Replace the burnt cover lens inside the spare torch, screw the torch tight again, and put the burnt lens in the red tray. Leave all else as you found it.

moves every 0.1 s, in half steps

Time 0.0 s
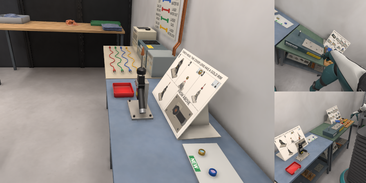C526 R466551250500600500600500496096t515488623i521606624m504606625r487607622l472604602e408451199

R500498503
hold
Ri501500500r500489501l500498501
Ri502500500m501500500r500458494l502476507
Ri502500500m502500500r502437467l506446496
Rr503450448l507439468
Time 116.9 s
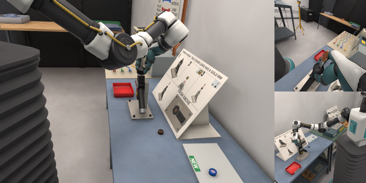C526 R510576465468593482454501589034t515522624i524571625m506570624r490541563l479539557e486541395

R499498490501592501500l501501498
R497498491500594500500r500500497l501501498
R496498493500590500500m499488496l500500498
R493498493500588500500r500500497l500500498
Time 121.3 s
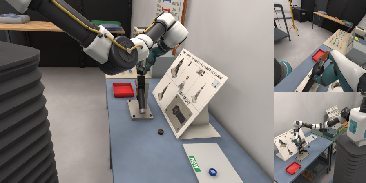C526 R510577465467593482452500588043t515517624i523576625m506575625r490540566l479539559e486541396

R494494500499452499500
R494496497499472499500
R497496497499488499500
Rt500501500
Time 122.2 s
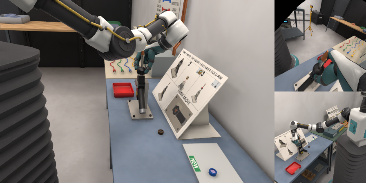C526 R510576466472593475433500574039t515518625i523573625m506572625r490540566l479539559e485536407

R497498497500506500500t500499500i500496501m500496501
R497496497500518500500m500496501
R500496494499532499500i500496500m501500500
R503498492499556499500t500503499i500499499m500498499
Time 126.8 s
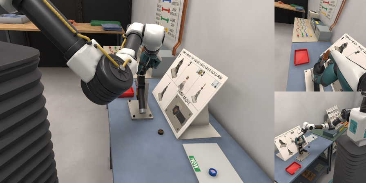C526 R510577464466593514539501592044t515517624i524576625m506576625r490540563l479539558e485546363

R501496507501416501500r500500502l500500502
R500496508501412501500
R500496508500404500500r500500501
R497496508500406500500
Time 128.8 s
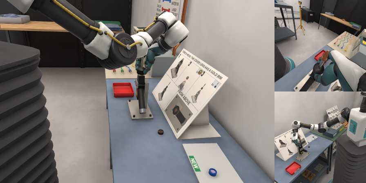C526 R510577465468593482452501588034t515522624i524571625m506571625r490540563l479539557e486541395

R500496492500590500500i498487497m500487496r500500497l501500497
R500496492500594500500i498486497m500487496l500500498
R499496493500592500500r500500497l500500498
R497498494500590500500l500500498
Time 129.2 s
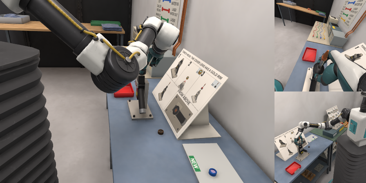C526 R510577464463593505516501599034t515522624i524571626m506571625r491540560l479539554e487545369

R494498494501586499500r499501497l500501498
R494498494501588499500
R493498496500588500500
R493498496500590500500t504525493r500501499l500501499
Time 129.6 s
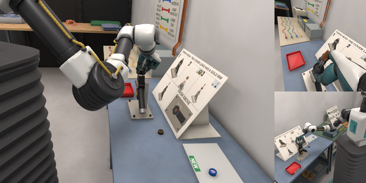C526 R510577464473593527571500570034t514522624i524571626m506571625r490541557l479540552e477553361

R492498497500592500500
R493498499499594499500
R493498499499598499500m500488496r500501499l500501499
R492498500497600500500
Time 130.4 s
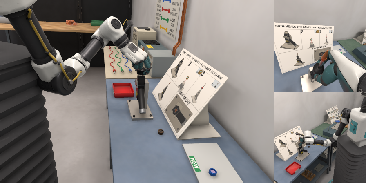C526 R509577464523593530578501437033t515521624i524570626m506570625r490542556l478542551e439565404

R494498506499576501500
R496496504500548500500
R496496501499526499500
hold
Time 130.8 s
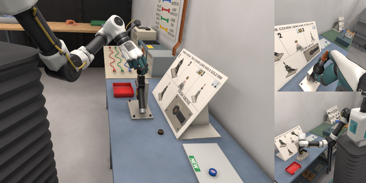C526 R509577465534592519548500412033t514521624i524570626m506570625r490542556l478542551e440559415

R497496500499502501500
hold
hold
R497498500500498500500t502515497i498493498m500494498
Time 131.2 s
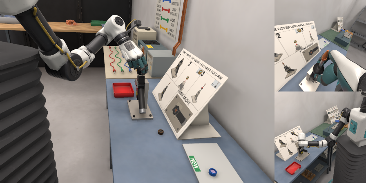C526 R509577465533593518547500412033t515522624i524570626m506570625r490542556l478542551e441559415

R497498500500494500500t500501500i500499500m500499500
R497498500500480500500t500498500i500502500m500502500
R497498497500462500500t500496500i500504500m500504500
R499498496500436500500t500496500i500504500m500504500
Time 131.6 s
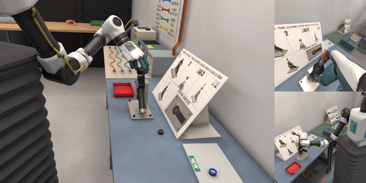C526 R509577465528593524564501423040t515518624i524574626m505573625r490542556l478542551e439561411

R503496494500416500500
R506496494500404500500i500502500r500500501l500500501
R507496496501398499500t500501500r500500503l500498504
R506496497501400499500t500501500m501500500r500499503l500499503
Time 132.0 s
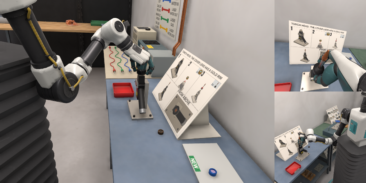C526 R509577464506593537598500483044t515517624i524576626m505575625r490542558l478541553e443568392

R504494499501400499500i499500500m501501500r500498507l501498505
R504494501500402500500l500500503
R503496503500406500500r500500504l500500503
R503496506501408501500r500500502l500500502
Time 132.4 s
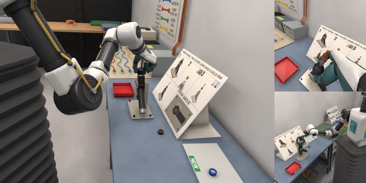C526 R510577464482593532586500551044t515517624i523576626m506576625r490541564l478540557e465562369

R503498503500410503500r500500502l501499503
R503498503500412503500
R504496504500414503500
R504494507501416501500
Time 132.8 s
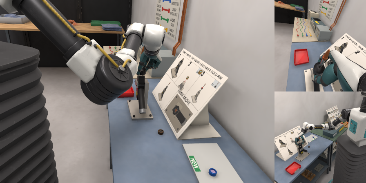C526 R510577464466593514539501592044t515517624i523576626m506576625r490540566l479539560e484547362

R504494507501422501500
R501494507500430500500
R499494504500450500500
R497496503500470500500
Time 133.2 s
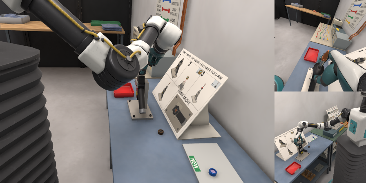C526 R510577465463593498496500600044t515517624i523576626m506576625r490540566l479539560e488544374

R497496500500486500500
hold
R497496497500500500500
hold
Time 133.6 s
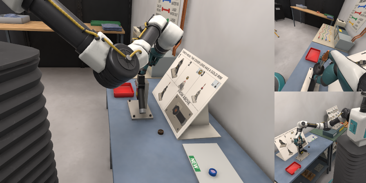C526 R510577465463593497492500600044t515517624i523576626m506576625r490540566l479539560e488544377

Rt500505500i500494499m500496500
R500498500500502500500
R500498500500504500500t500505500i500495500m500496500
R500498500500504500500t500500499i500501500m500501500
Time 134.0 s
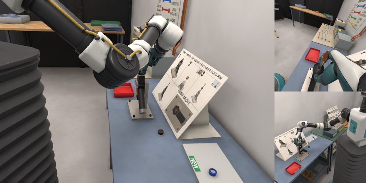C526 R510577465462593497494500600038t515520625i524572626m506573625r490540566l479539560e488544376

R499498499500506500500t500509498i500496499m500497499r500500499l500500499
R499498499500516500500t501519496i499492498m500492498r500500497l500500497
R499498499500530500500t502526493i499487497m499488496
R499498496499552499500r500500497l501500497
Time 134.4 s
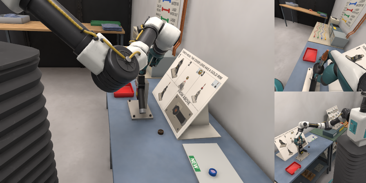C526 R510577464462593503510501599034t515522624i524572625m506571624r490540563l479539557e488544372

R497498494499572499500t502525493i498487497m500489497r500500497l501501498
R496496493501582499500l501501498
R494496494501586499500r500500497l500500498
R493496496500588500500i498486497l500500498
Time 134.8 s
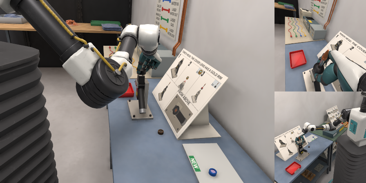C526 R510577464471593524564500577034t515523624i524572625m506571625r490540560l479540554e482549360

R494496497500588500500r500501497l500500498
R493496499500590500500
R493498499500592500500t503525493r500501498l500501498
R493498499500594500500
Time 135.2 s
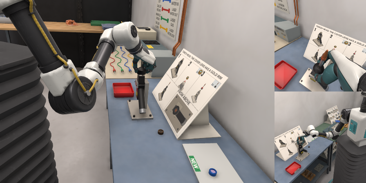C526 R509577464491592538598500521034t515522624i525571625m507571625r490541557l479541552e460565372

R492498500497598500500r499501498
R493498501497600500500
R491498503497604500500
R493498504497602500500
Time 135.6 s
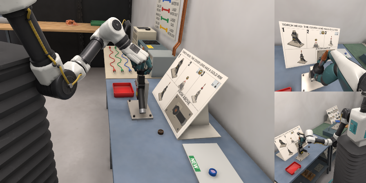C526 R509577464518593533587501451034t515522624i525571625m507570625r490542556l478541551e440567396

R493498504497596500500
R496498504500582500500
R497498503500558500500
R496498501499536501500t505526493r500501500l500501500
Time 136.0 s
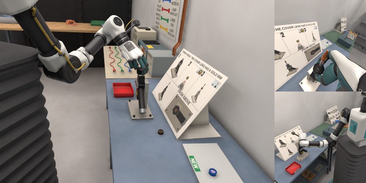C526 R509577465533592520551500414034t514522624i525571625m506571625r490542556l478541551e440560413

R497498500499516501500
hold
Rt505523494i497488497m500492497
Rt505526493i497487497m500490497
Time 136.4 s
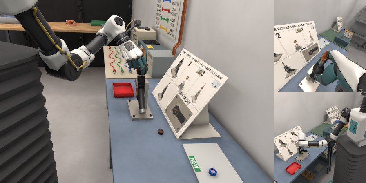C526 R509577465533593518547500412034t515522624i524571625m506570625r490543556l478542551e441559415

Rt504521495i498489498m500492498
R499498499500498500500t501508498i500496499m500497499
R499498499500494500500t500499500i501501500m500501500
R499498499500482500500t499497500i500503500m500503500
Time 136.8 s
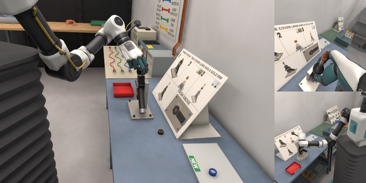C526 R509577465532593519550500413037t515520624i525572626m506571625r490543556l478542551e440559415

R500498497500464500500t499496500i500504500m500505500
R501498496500440500500
R503496494500418500500t500498500m500501500
R504496493500398500500r500499502l501498502
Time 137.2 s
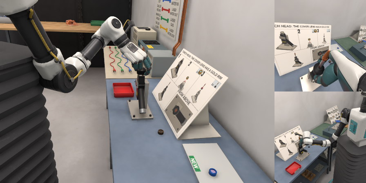C526 R509577464519593531584501446044t515517624i525576625m506575625r490543556l478542551e439565404

R506496494501388499500t500501500i499500500m500500501r500498506l500499503
R506496497501390499500t500501500r500499505l501498505
R504496501501398499500r500499503l500499504
R503496503501404501500r500500502
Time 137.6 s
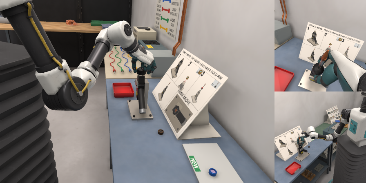C526 R510577464493593536598500521043t515517624i524576625m506575626r490541562l478540556e453567379

R503498503501408501500r500500502l500500502
R503498503501410501500r500500502
R504498504501416501500r500500502l500500502
R504496504500430503500r500500502
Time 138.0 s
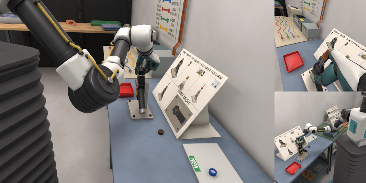C526 R510577464472593525566500575043t515518624i524576625m506575626r490541564l478540558e476554361

R503494503501450501500
R503494503501470501500r500499501l501500501
R500498500500484500500
R500498500
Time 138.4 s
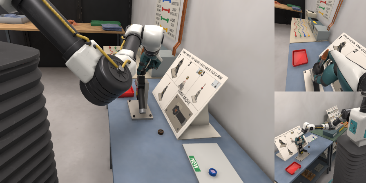C526 R510577464468593518549500587043t515518624i524576625m506575626r490540566l479540560e484547360

hold
R499496501
Rt500503500i500496500m500496500
Rt500506500i500494500m500494500
Rt501512498i499494499m500494498r500500499l500500499
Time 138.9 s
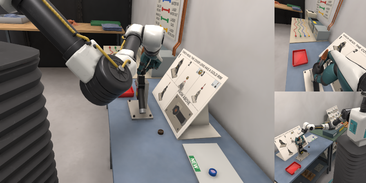C526 R510577464467593519550500587037t515520624i524573626m506572626r490540566l479540560e484547360

Rt502523494i499489497m500490496r500500497l500500497
Rt503534488i498483495m499485494
R497494500500510500500t503533489r500500497l501500497
R496492499500526500500t503534488i498481495m500484494r500500497
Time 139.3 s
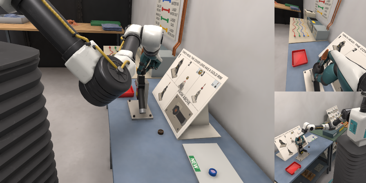C526 R510577464468593520554500584033t514523624i524572625m506571625r490540562l479540556e483548360

R496492499500546500500l500500498
R494492497500560500500t505533488r500500497l500500498
R493492496500572500500
R492492497500580497500r500501497l500501498
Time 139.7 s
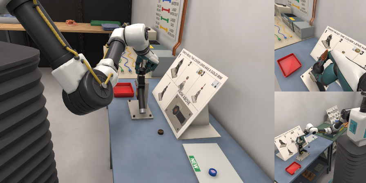C526 R510577464480593532586501552033t513523624i525572625m507571625r490540559l479540554e472557363

R493492499500582497500
R492492500500582500500
R492492500500582500500t508533488r500501499l500501498
R492492500499582499500
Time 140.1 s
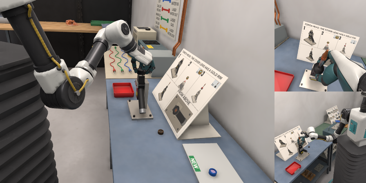C526 R509577464501593538600501495033t511524624i525571625m507571625r490541557l478541552e450568382

R492494500499578499500
R492494500499574499500t511533488m498483494r500501499
R493494499499560499500
R494494500499546499500
